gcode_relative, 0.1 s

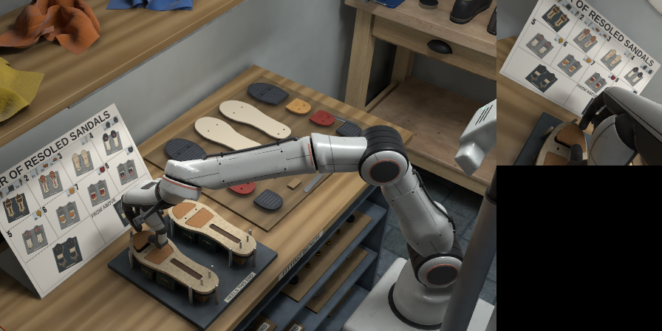R 646 371 900, -1 0 -100, 99 -14 -1, 18, tips 24 38 155, 24 92 157, 9 64 89, -14 60 80, -31 59 72. Base. Camera -232 1146 2130, 45 -61 -66, -79 -61 2

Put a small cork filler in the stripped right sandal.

G91 G1 X0.5 Y-0.3 Z-3.9 A0.4 B0.3 C1.0 S3.4
